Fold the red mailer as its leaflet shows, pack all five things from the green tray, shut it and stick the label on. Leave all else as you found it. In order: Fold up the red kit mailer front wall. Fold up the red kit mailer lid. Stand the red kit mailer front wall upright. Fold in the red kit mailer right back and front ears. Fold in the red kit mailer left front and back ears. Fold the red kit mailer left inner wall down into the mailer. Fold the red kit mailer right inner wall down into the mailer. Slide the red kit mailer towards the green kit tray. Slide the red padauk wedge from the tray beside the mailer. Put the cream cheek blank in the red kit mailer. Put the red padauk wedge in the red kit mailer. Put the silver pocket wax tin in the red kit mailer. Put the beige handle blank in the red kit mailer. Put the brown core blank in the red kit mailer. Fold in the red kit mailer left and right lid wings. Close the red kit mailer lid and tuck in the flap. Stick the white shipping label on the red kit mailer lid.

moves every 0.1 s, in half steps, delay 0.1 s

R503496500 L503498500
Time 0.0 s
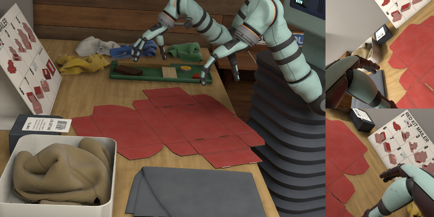C524 R501626636500600499406500465081t513490603i518589604m503589605e574620680 L549613555500600499593501536081t513510603i518411604m503411605e619622557

R505500496500496500500 L506500502500506500500e502502487
R510502493500490500500 L509504504498514499500e508504466
R515506486500486500500 L515510506496522499500e513504450
R519510482500482500500 L520512510494530498500e518502439
R520512480500478500500 L522514511495534496500e519498432
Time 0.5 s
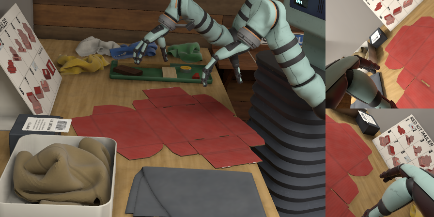C524 R503627635500600499409500459081t513490603i518589604m503589605e575620681 L550614556500600497596501527081t513510603i518411604m503411605e621622551

R520512480500476500500 L520516510495534496500e516492425
R520512480500478500500 L519516512495534496500e515490434
R520512480500478500500 L519516512496534495500
R520512483500478500500 L520516513496534495500
R520514483499478502500 L520518513495534496500
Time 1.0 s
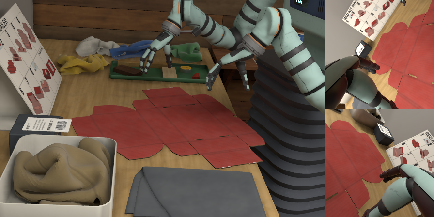C524 R508632629500600500421500439081t513490603i518589604m503589605e577620684 L556620559502599490600497492081t513510603i518411604m503411605e626621534

R522512481497476500500 L520516513495534496500
R522510481498476499500 L520514513495534496500
R520510480500478500500 L520514513495534496500
R519512482500478500500 L519516512495534496500
R519512482500478500500 L519516512495534496500
